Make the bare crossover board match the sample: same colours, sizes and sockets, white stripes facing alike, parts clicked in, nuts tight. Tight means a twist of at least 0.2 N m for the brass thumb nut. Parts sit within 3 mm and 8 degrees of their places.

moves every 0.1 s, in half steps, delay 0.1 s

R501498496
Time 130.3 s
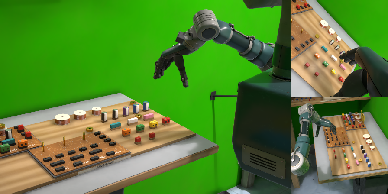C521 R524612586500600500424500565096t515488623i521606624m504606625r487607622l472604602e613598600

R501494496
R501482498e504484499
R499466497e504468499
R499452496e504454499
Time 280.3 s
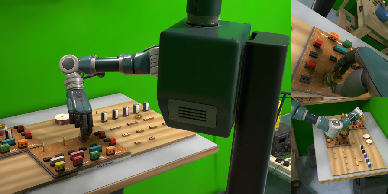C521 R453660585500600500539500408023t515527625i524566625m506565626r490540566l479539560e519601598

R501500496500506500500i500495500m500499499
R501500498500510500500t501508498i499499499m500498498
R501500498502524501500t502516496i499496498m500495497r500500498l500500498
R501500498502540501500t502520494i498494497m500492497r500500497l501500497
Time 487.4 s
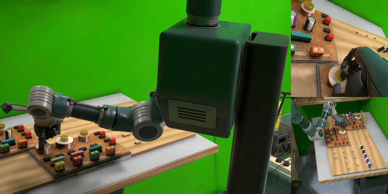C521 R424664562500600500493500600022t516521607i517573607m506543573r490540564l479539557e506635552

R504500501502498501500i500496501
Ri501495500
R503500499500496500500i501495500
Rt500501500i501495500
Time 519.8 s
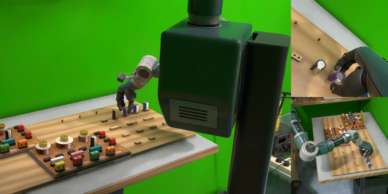C521 R487664645500600500439500580025t515526625i524568626m506566625r490541566l479539560e577608590

Rt500505500i500495500m500495500
Ri500494500m500495500
Ri500498499m500499499
Rt501510497i499496499m500496498r500500499l500500499
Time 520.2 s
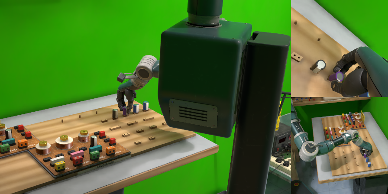C521 R487664645500600500439500580017t515530625i524562626m506562626r490541566l479539560e577608590

Rt502519494i499493497m500493496r500500497l500500497
Rt502521493i498491497m500491496l501500497
Rt501515495i499492497m500492497r500500497
Rr500500497l501501498
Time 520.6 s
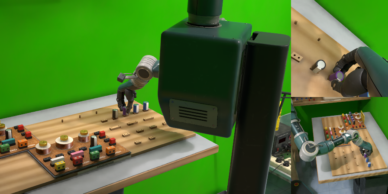C521 R487664645500600500439500580014t516532624i524561625m506561625r490541564l479539557e577608590

R503496499l501500498
R503492499r500500497l500500498
R501482498r500500497l500500498e504486508
R499472496
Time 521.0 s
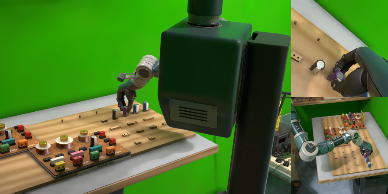C521 R487663645500600500439500580014t516532624i524561625m506561625r490540561l479540555e577608590

R497450491i498493498r500501497l500501498
R493434483
R472436455
R454456422r499501499l500501499
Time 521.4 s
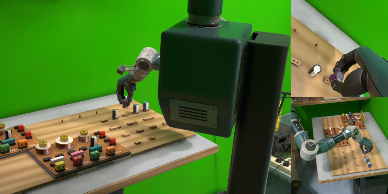C521 R486654644500600501439500580014t516532624i524561625m506561625r490541557l479541552e578604592

R441478397t501516495i498492497l500501499
R440494386t501518494i498491497m499491496r499501499l500501499
R440500382t501520493i498489496m499490495r500501499
R440500380t502521492m500489495
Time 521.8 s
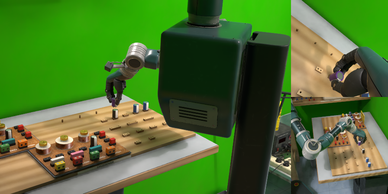C521 R475649625500600501439499580014t516532624i524561625m506561625r490542556l478542551e573607593

R443500378
R450502376t502521493
R455502372e436552471
R458502371e433552466
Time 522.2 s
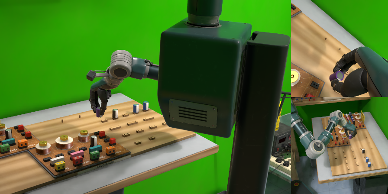C521 R463649601500600501440499580013t516532624i524561625m507561625r490543556l478542551e560618589

R464504372e431552459
R469508381e437548454
R480522407
R489540437
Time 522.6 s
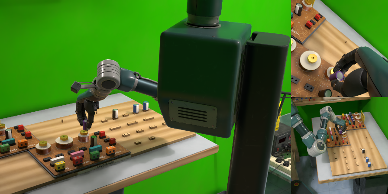C521 R456650575500600501439499580014t516532624i524561625m507561625r490543556l478542551e546629581

R497548470
R502540488
R501522498
R501508498
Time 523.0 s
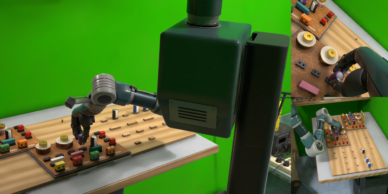C521 R454659567500600501440500580014t516532624i524561625m507561625r490543556l478542551e545633575

hold
hold
R505498497
R508500496501500503500
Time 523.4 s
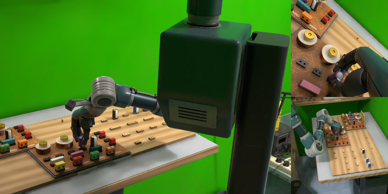C521 R454660567500600500439500580014t516532624i524561625m507561625r490543556l478542551e545633575

R506502496
R503506497
R501508498
R501510498
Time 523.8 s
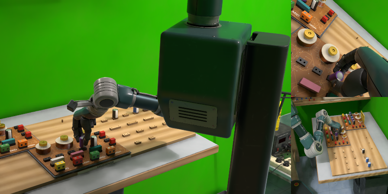C521 R455660567499600501439499580013t516532624i524561625m507561625r490543556l478542551e547633575

R501508496
hold
hold
R501510498
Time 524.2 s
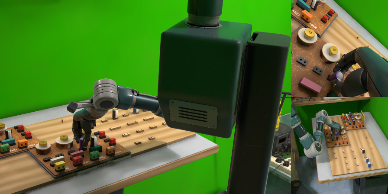C521 R455661567499600501439498580013t516532624i524561625m507561625r490543556l478542551e547633575

R501514498
R501518496
R501516498
R501514498
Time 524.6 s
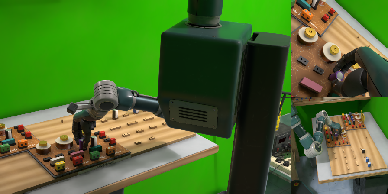C521 R455662567499600501439498580013t516532624i524561625m507561625r490543556l478542551e547633574

hold
hold
R501508498t501511497i499495499m499495498
R503502499t500501500i500500501m500499500
R501498498t500499500i500501500m500501500
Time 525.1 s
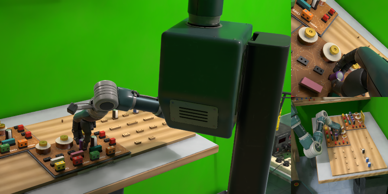C521 R455662567499600501439498580014t515532624i524561625m506561625r490543556l478542551e547633574

R503492499t500498500i500501500m501502500
R503480497t500498500i500502499m500502500
R504466499t500498500i500503500m500503500
R510458520t500494500i500508500m500507500r500500503l501498502e502480526
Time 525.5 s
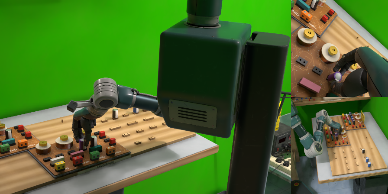C521 R455660567499600501439499580019t515529625i524564625m507563625r490543556l478542551e547633575

R517456550i499507500m500506500r500499504l501498503
R527470585i499504500r500498507l501498506
R537488607
R545498620r500500504l500499503
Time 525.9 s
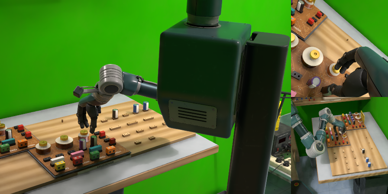C521 R459653580499600501439499580031t515524625i524570625m507569625r490541561l479539556e550628581

R548498623500500500500r500500502l500500502
R550498624r500500502l500500502e573426541
R553498622
R558498618r500500502
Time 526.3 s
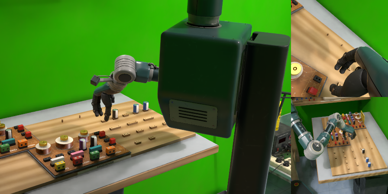C521 R469653606499600500439499579032t515523625i523570625m506570625r490541565l479539559e566614590

R566496614
R573494612
R575496613
R579498612501500498500
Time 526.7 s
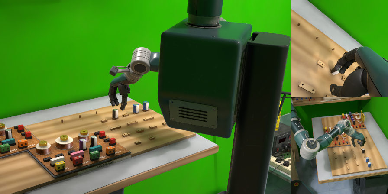C521 R482652630499600500439499579032t515523625i523570625m506570625r490541566l479539559e579601594

R582500611
R584502605
R579510593
R561530566
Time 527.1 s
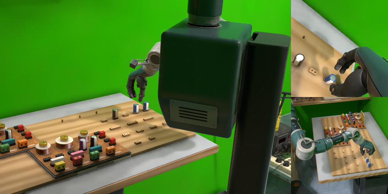C521 R499653653500600500439500579032t515523625i523570625m506570625r490541566l479539559e585597592

R538550540
R518554514e494508500
R508542502
R501522496
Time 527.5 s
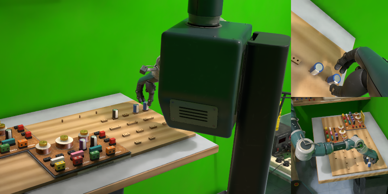C521 R506662660500600500439500579032t515523625i523570625m506570625r490541566l479539559e586598591

R499508496
hold
hold
Rt500504500i500497500m500497500
Rt500506500i500495500m500495500
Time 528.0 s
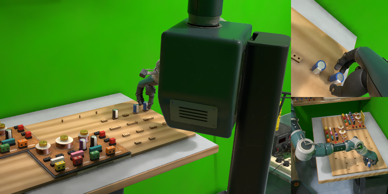C521 R506664660500600500439500579031t515523625i523570625m506570625r490541566l479539559e585599591

Rt500506500i500495500
Rt500506500i500495500m500495500
Rt500505500i500495500m500495500
Rt500505500i500495500m500495500
